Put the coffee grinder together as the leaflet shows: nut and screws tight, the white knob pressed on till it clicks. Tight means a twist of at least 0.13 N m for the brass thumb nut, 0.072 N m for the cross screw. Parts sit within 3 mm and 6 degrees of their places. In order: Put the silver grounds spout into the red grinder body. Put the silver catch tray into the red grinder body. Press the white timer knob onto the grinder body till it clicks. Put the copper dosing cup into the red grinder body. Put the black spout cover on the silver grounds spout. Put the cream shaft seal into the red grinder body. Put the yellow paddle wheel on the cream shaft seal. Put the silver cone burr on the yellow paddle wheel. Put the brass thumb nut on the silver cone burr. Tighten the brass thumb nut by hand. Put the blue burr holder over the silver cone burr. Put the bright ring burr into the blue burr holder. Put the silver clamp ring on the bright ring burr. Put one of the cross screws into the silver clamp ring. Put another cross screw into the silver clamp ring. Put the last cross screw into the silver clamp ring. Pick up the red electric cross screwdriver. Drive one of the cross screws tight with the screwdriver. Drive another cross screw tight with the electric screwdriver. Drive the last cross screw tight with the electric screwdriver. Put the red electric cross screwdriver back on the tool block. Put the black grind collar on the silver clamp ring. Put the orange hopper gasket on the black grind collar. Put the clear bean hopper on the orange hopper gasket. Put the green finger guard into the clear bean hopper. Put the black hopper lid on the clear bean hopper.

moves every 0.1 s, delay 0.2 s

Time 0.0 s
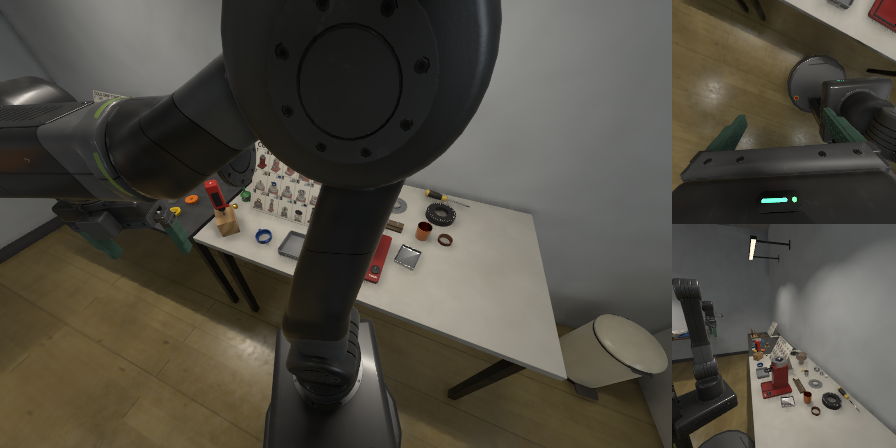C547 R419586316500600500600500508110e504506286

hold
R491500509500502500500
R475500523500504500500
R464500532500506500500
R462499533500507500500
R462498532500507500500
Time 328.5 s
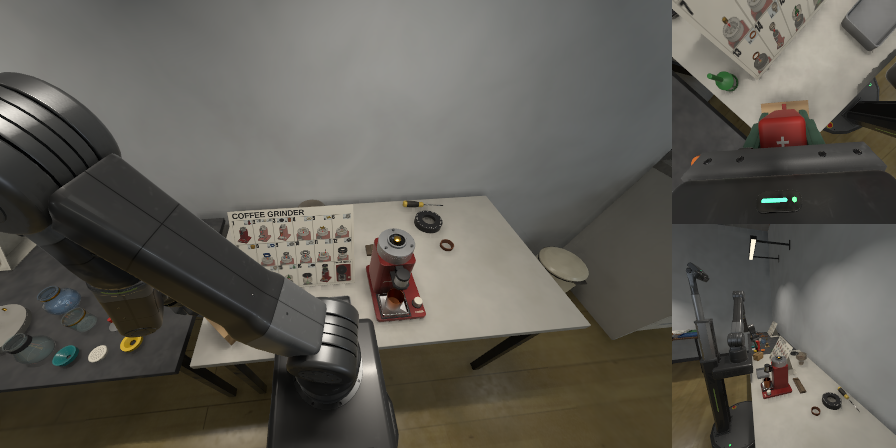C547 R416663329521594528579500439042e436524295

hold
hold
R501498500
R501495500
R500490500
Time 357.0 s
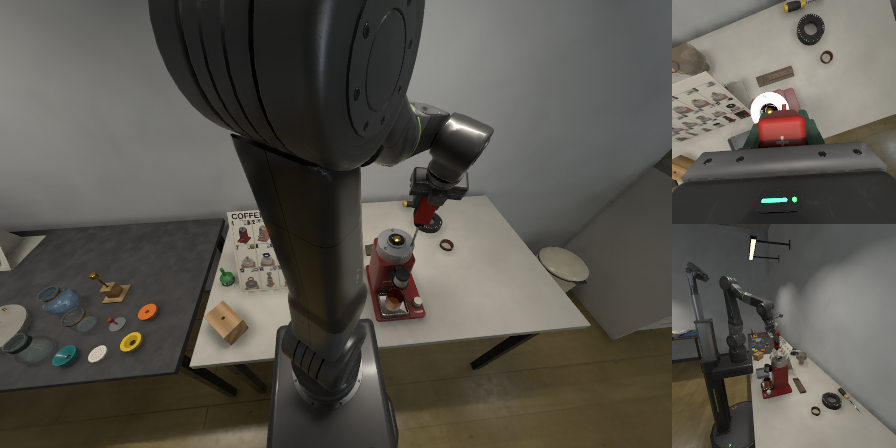C547 R559604366507593536598500482042e496505288

hold
R499505499
hold
hold
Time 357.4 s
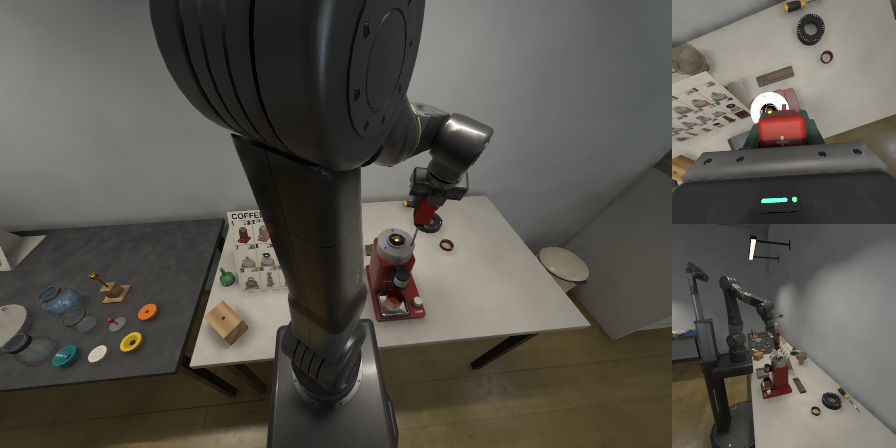C547 R559604366507593536598500482042e496505288

hold
hold
hold
hold
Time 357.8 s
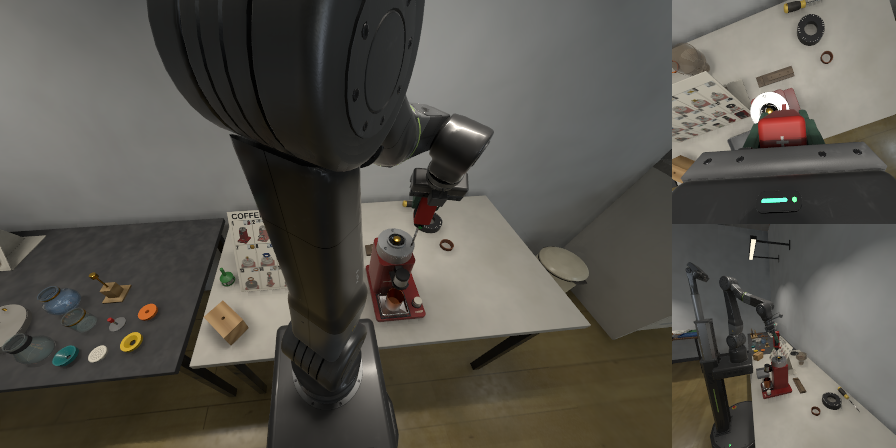C547 R559604366507593536598500482042e496505288

hold
hold
hold
hold
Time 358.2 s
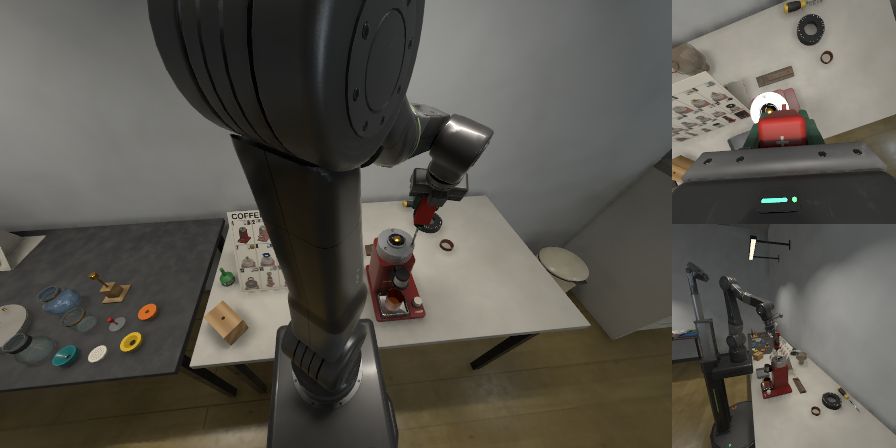C547 R559604366507593536598500482042e496505288

hold
hold
hold
hold
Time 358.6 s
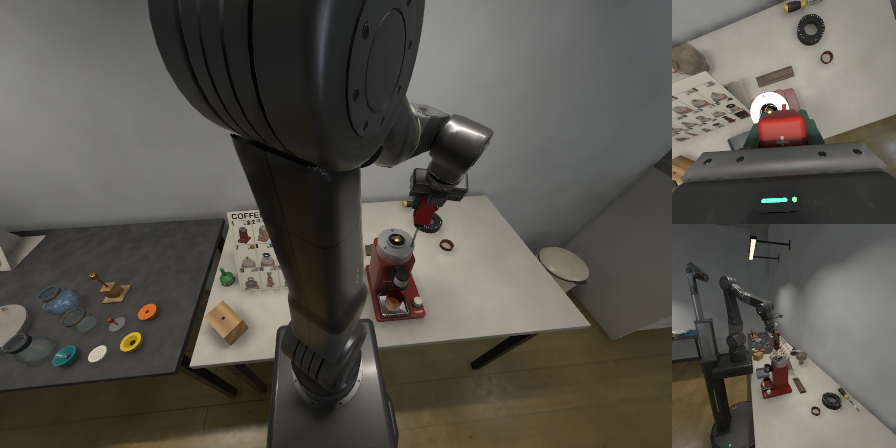C547 R559604366507593536598500482042e496505288

hold
hold
hold
hold
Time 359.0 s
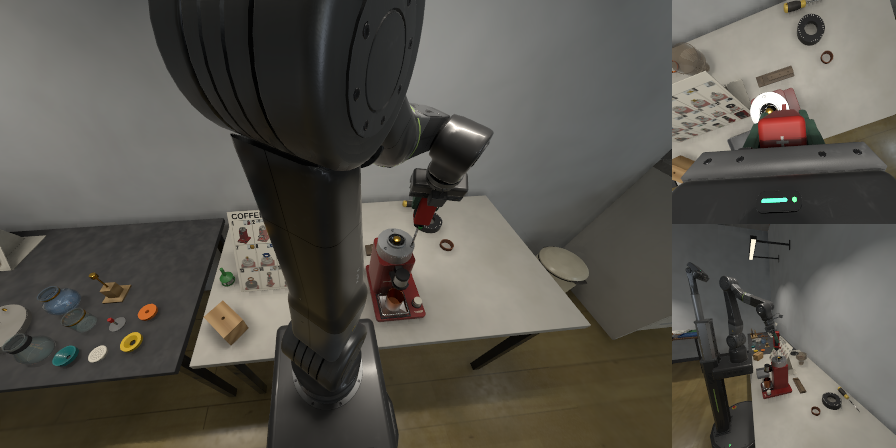C547 R559604366507593536598500482042e496505288

hold
hold
hold
hold
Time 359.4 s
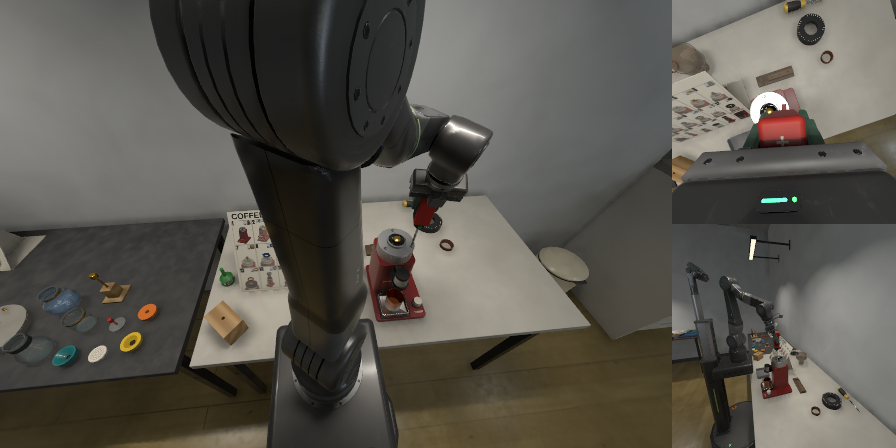C547 R559604366507593536598500482042e496505288

hold
hold
hold
hold
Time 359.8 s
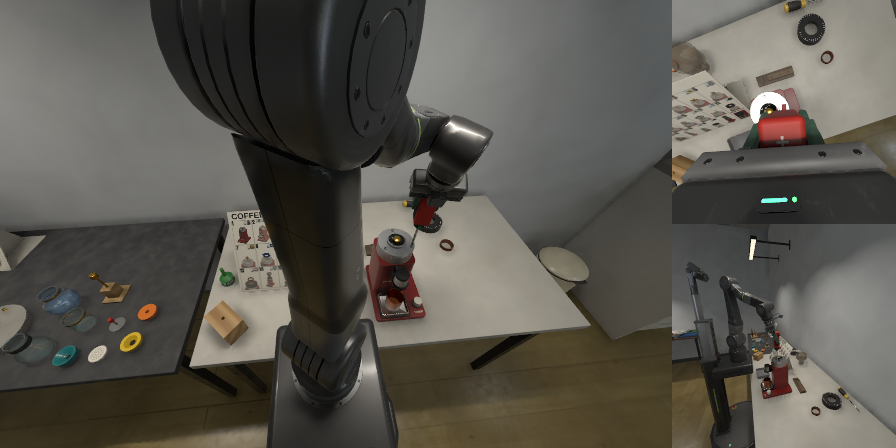C547 R559604366506593536599500483042e496505288

hold
hold
R500499500
R499495500
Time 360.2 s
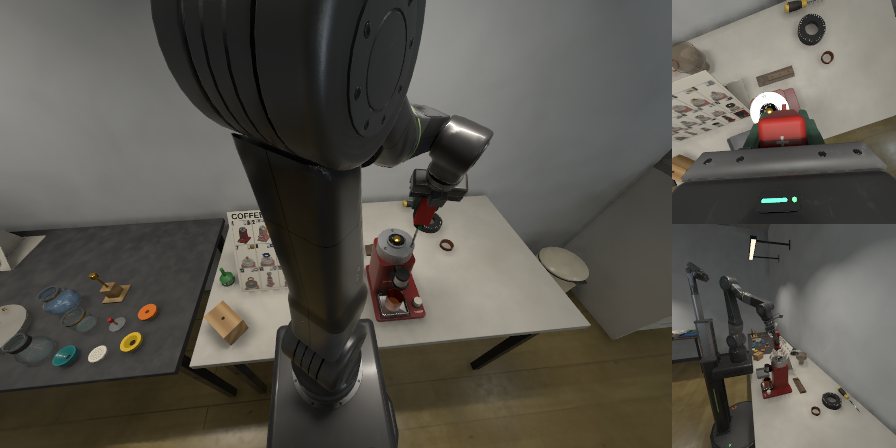C547 R559604366506593536599500483042e496505288

R499489499
R499483499
R500483499
R500486499
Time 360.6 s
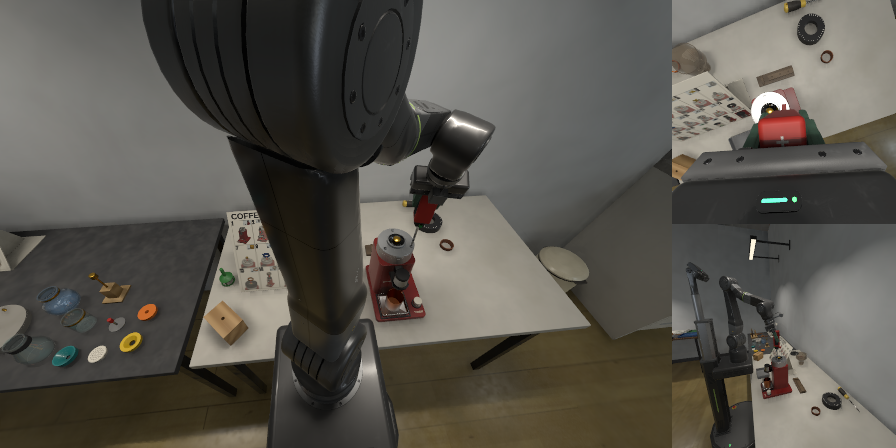C547 R559602366506593535598500482042e496505287

R500489500
R500493500
hold
R499498500
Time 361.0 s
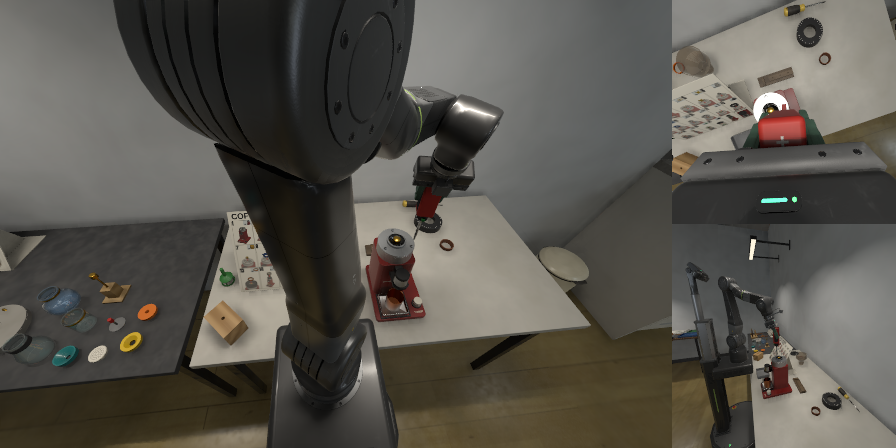C547 R559596366506593535598500482042e494505285

hold
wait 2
R488499504
R475498509500501500500
R464497513
